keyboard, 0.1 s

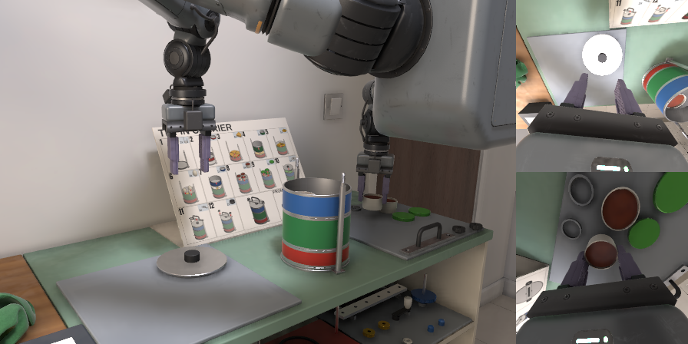R 321 352 1213, 0 100 0, 95 0 -31, 53. L -134 197 886, 0 100 0, 92 0 38, 50. Base. Camera 414, 0 23 97, 100 -1 0

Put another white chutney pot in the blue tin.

R> a1 r9 s2 x6
